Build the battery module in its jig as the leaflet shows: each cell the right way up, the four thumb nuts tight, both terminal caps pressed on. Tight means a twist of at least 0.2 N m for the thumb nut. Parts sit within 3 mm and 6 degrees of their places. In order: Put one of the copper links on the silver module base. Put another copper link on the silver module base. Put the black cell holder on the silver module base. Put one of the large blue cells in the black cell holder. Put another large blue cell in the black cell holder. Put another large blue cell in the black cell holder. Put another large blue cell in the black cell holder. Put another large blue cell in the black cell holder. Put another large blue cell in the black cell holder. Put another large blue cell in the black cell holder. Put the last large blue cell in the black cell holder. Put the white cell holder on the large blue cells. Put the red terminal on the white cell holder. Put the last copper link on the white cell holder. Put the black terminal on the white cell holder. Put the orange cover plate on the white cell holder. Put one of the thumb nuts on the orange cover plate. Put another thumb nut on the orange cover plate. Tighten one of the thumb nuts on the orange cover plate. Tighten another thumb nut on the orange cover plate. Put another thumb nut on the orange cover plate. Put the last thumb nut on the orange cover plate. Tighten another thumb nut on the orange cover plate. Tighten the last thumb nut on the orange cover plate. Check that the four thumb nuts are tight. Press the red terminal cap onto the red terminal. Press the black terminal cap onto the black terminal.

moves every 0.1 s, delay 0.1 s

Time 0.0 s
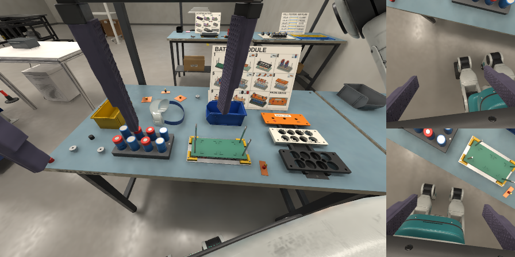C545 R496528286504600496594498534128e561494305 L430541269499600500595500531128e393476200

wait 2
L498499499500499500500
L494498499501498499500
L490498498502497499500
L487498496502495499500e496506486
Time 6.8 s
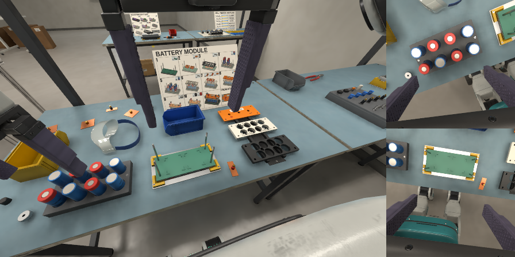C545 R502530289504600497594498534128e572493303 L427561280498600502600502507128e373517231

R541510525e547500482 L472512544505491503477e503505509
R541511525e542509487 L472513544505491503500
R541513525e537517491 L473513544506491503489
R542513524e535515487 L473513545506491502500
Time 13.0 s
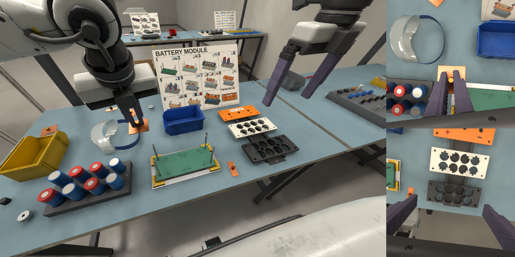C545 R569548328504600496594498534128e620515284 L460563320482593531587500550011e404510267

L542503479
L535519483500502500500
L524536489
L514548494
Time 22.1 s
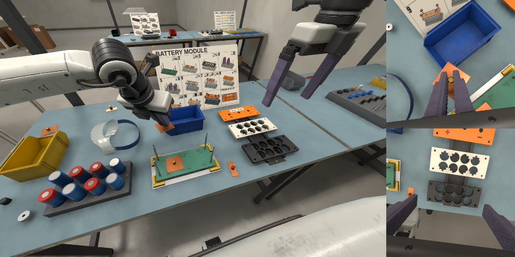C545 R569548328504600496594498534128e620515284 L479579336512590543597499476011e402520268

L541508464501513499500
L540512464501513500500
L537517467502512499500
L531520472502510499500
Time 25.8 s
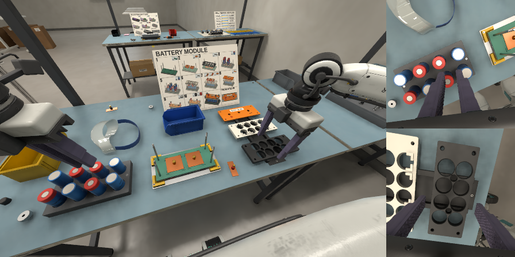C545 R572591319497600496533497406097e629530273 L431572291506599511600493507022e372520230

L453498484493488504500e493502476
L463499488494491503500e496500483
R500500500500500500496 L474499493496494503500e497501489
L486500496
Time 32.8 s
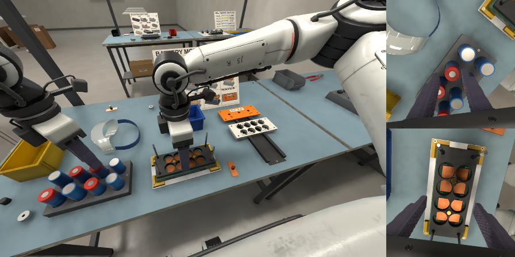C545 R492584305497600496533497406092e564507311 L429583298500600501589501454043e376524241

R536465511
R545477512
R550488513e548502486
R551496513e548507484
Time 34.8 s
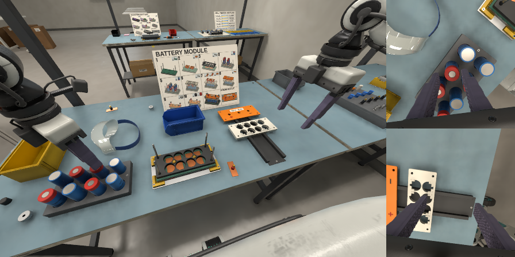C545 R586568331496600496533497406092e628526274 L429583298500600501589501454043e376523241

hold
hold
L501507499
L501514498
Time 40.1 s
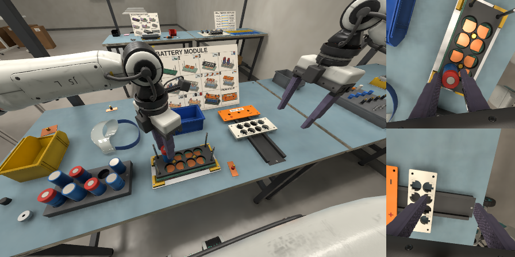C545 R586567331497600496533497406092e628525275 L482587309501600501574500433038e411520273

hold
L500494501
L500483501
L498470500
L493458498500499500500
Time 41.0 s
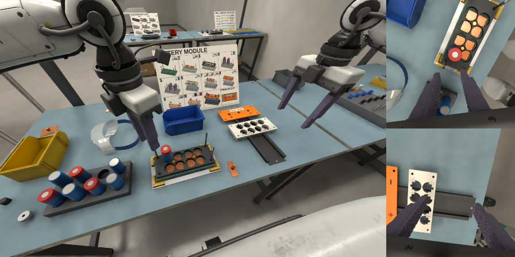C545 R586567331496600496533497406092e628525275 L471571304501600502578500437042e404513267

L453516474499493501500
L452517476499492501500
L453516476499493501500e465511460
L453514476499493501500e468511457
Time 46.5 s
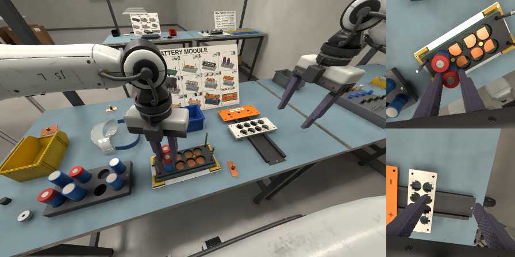C545 R586567331497600496533497406092e628525275 L483586302499600499600500492031e412513272

L500504500500500500515
L500505500500500500507
hold
hold
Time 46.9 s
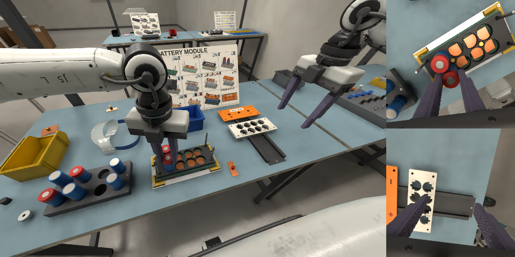C545 R586567331497600496533498406092e628525275 L483586302500600499600500492032e412513272

hold
hold
L500497500
L500489500
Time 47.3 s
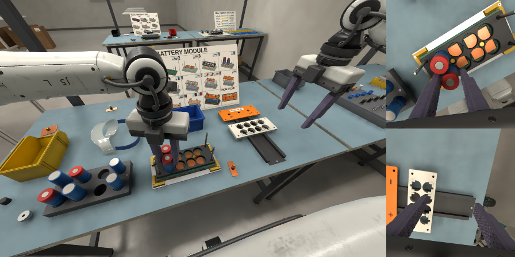C545 R586567331497600496533497406092e628525275 L483587302499600499600500492038e412514272

L499479500
L496470500500498500500e499482493
L490466499500494501500
L480478497500489501500
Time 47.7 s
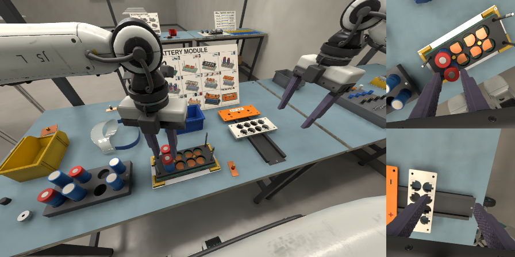C545 R586567331497600496533497406092e628525275 L481577302499600499600501494038e411509271

L471495496500485500500
L466504495500483500500
L466505495500482500505
L466505495500482500500
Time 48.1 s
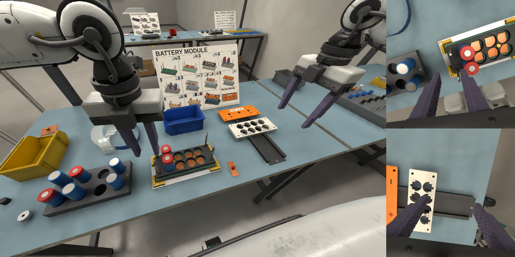C545 R586567331496600496533497406092e628525275 L468574301499600500598501517038e402507264

L465505496500483501500
L466505497500483501496e478501480
L467505498500482501500
L466505497500482500500
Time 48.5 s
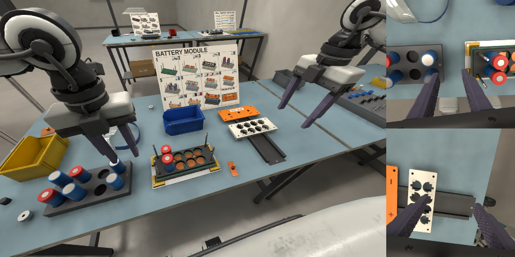C545 R586567331496600496533497406092e628526275 L452577299499600500590501543043e391509255

L465505496500483500508
L465505496500483501500
L466505496500483501503
L465505496500483500500
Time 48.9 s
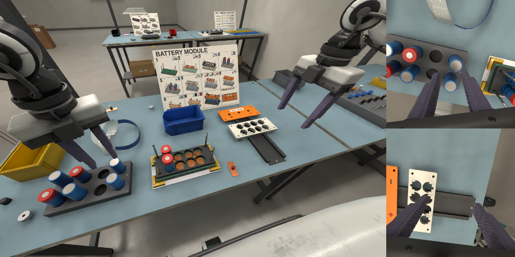C545 R586567331496600496533497406092e628525275 L435579297499600500575501566043e382511245

L464505495500483500500e485504474
L465506495500483501500
L469506496500483501500
L475505497500487500500
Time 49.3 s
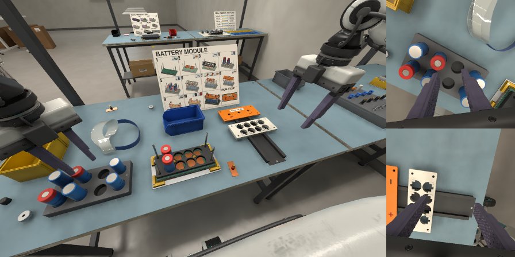C545 R586567331496600496533497406092e628525275 L421581295499600500558501581043e375514234

L482503497500492500500
L491501498500496501500
hold
hold
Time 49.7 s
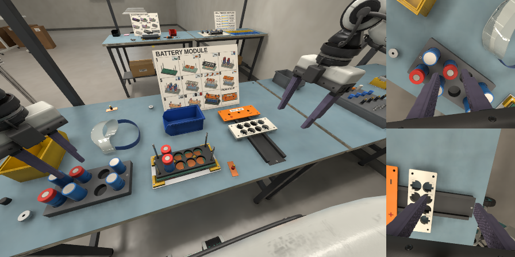C545 R586567331496600496533497406092e628525275 L412582293499600500546501589043e372516229

L500508500500500500500
L500515500
L500518500
L500518500
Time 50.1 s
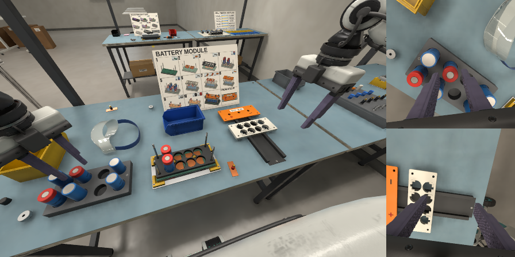C545 R586567331497600496533497406092e628525275 L412586293499600500546501589043e372518229

L500513500
L501508499
hold
L500501500
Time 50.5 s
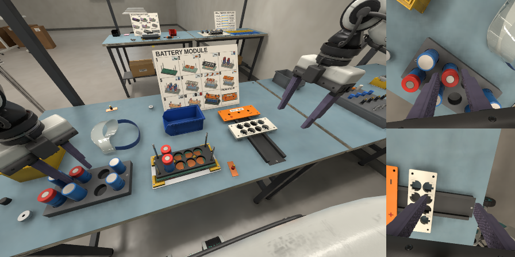C545 R586567331497600496533497406092e628525275 L412592293499600500546501589043e372520229

hold
L500500500500500500479
hold
hold
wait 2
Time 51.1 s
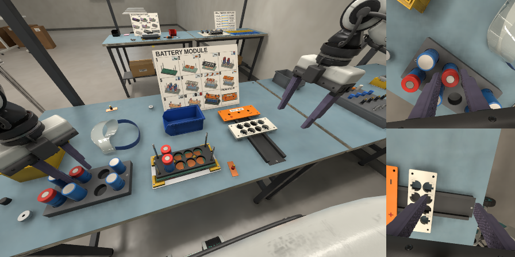C545 R586567331497600496533497406092e628525275 L412592293499600500546501589031e372520229

hold
L500495500
L500485500
L501472500
L503459500e504482499
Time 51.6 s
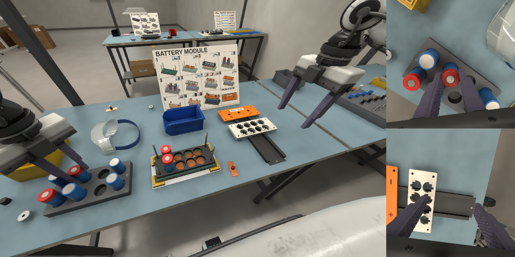C545 R586567331497600496533497406092e628525275 L412589293499600500546501589031e372519229

L512456502
L526464507
L539475512
L546483515
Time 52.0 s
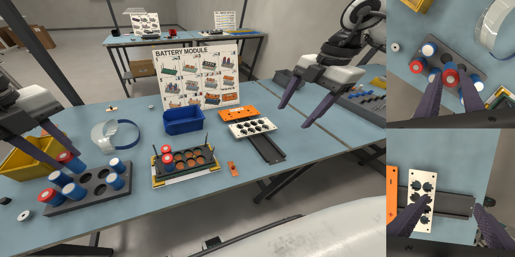C545 R586567331497600496533497406092e628525275 L418572294499600500546501589031e375511233

L549488515e526482533
L548490514e528483530
L547491512e529486528
L548491512e531488527
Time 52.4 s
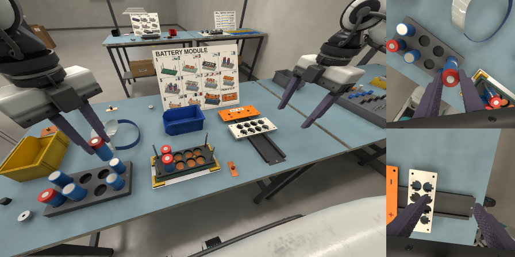C545 R586567331497600496533497406092e628525275 L439566300498600499546501589031e387503248

L548490511e534489526
L548489511e536489523
L547489512e537490521
L546490513e538492519
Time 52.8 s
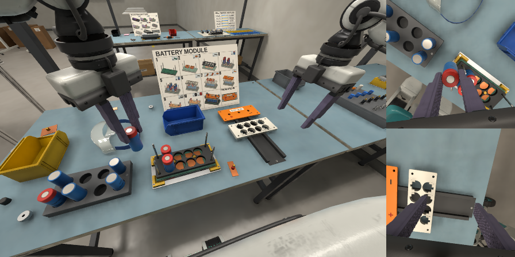C545 R586567331497600496533497406092e628525275 L460561305498600499546501589031e403498260

L547491513e541494518
L549491513e545495516
L544502512
L534523510
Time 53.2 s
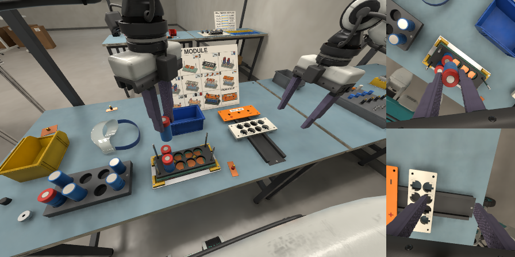C545 R586567331497600496533497406092e628525275 L481558311498600499546502589031e422495268

L521540507
L511548503
L505543500
L502531499
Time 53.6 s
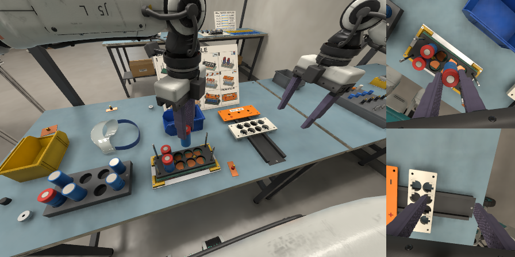C545 R586567331497600496533497406092e628525275 L492570314498600500546501589031e431502274

L500518499
L500507499
hold
hold
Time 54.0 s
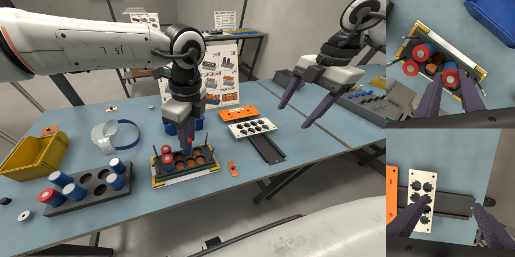C545 R586567331497600496533497406092e628525275 L493582314499600500546501589031e430506276

L501501501501501501500
L501503502502501502500
L501505501
L501506500
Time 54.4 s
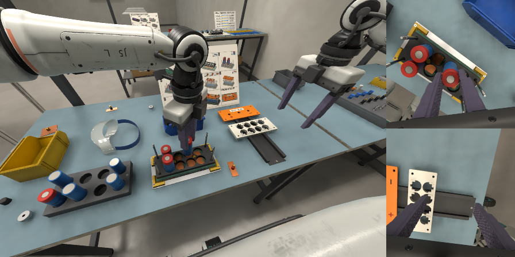C545 R586567331497600496533497406092e628525275 L493583314497600502547500589031e431506276

L501506500
L500505500
L499505501
L499505501500500500515
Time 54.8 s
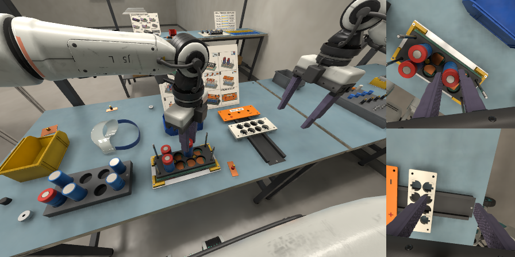C545 R586567331497600496533497406092e628525275 L494585314497600501547500588031e432507276

L499502501500500500507
hold
hold
hold
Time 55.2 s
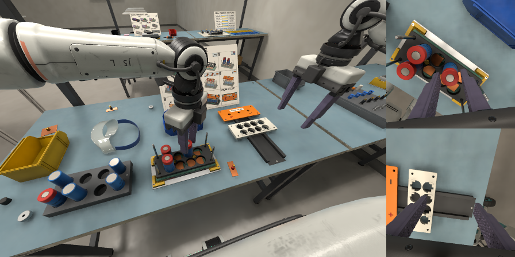C545 R586567331497600496533497406092e628525275 L493586314497600501547500588046e431508277

hold
L500498500
L500490500
L499478500e500487495
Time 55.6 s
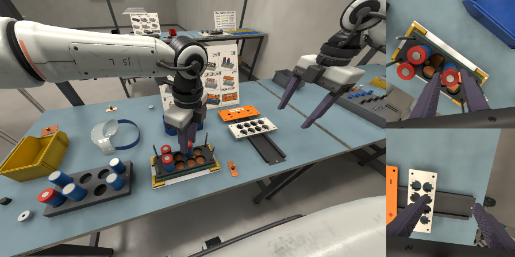C545 R586567331497600496533497406092e628525275 L493586314497600501547500588038e431507276

L497464499e499481492
L492458497e494481490
L476470490e477485487
L460487484500500500504
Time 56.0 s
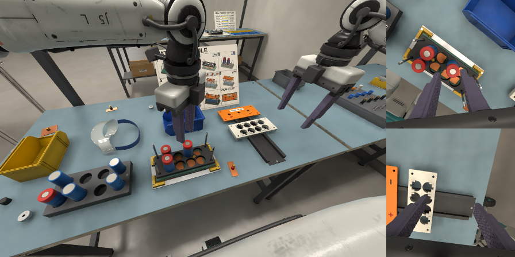C545 R586567331496600496533497406092e628525275 L490570313497600502547500588038e430501273

L452500482
L452507482499500500500
L453510481
L452510481499500500505e457506475
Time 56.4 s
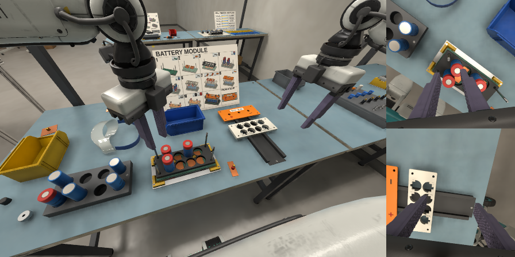C545 R586567331496600496533497406092e628525275 L470570305498600502547499588042e411499266

L451509480e458507471
L452508479499500500497e460509468
L452508480e463511467
L451508481499500500500e466514465
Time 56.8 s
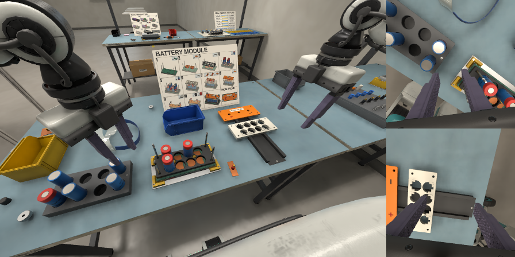C545 R586567331496600496533497406092e628525275 L448574297499600502547499588043e392503253

L451509481e468516462
L451509480e472516460
L451508479e476516458
L452508479499500500500e479518456
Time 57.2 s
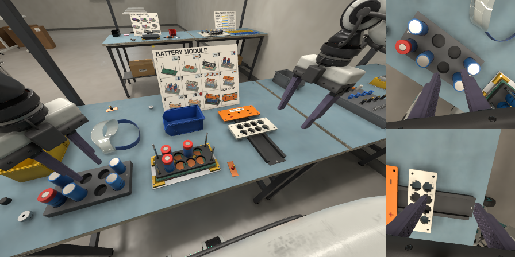C545 R586567331496600496533497406092e628525275 L427578288499600501547499588040e377510235

L452509479
L455509481499499500503
L465507486
L478505492499500501500
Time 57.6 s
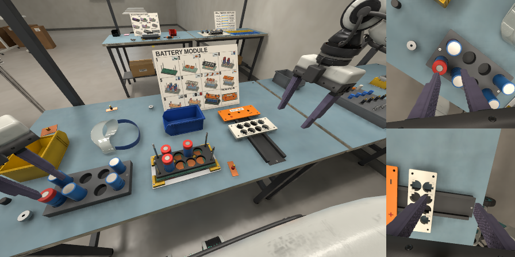C545 R586567331496600496533497406092e628525275 L407582279501600501546499589040e369519215

L490503496
L497501499
hold
hold
hold
